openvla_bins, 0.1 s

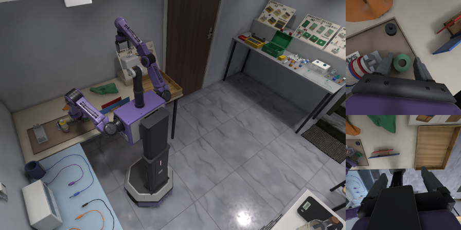R -397 -536 1617, -6 68 73, 70 -50 51, 94. L -761 13 1735, -2 14 99, 100 8 1, 57. Base. Camera 1372, 6 -68 -73

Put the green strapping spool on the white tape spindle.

128 128 128 128 128 128 255 127 130 130 128 128 128 155 128 128 128
